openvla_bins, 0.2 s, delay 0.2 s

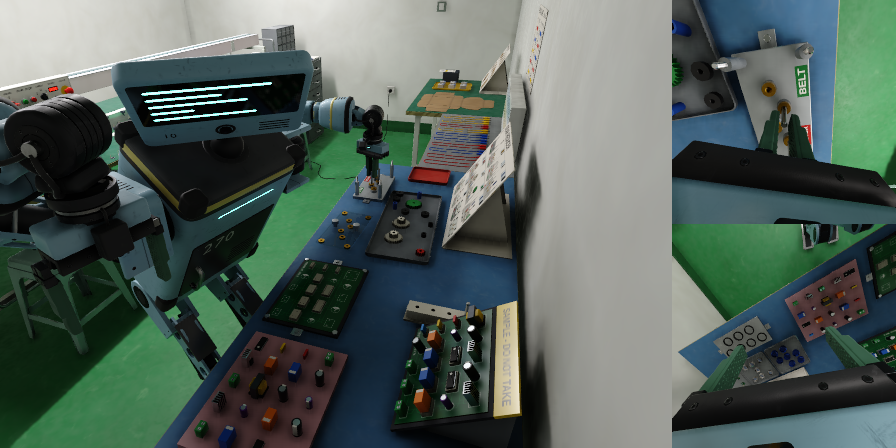R -272 90 524, 2 86 51, 58 -42 69, 110. L 132 -186 1520, 2 86 51, -76 -32 57, 14. Base. Camera 682, -2 -86 -51

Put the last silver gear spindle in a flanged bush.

128 128 128 128 128 128 255 128 117 118 128 128 128 33 128 128 128
